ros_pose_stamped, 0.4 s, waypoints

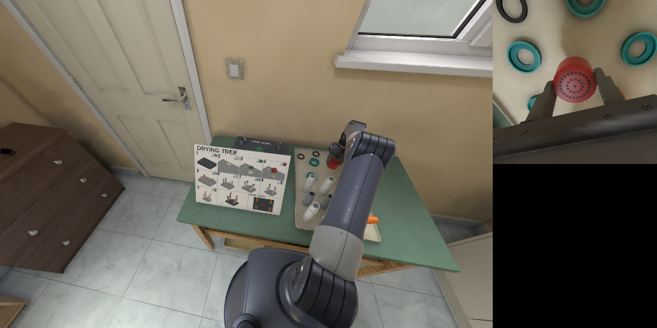R 672 -213 80, 0 0 -100, 1 -100 0, 57. Base. Head 10 51. Camera 17 165 769, 63 11 -77, 17 -99 0
pose: {position: {x: 0.6720, y: -0.2129, z: 0.0796}, orientation: {x: 1.000, y: 0.003, z: 0.000, w: 0.001}}
gripper: {position: 0.0567}
base: {forward: 0.0000, left: 0.0000, turn_left: 0.000}
head: {pan: 0.169, tilt: 0.882}

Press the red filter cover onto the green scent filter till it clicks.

pose: {position: {x: 0.6809, y: -0.0717, z: 0.1148}, orientation: {x: 1.000, y: 0.003, z: -0.001, w: 0.000}}
gripper: {position: 0.0471}
base: {forward: 0.0000, left: 0.0001, turn_left: 0.000}
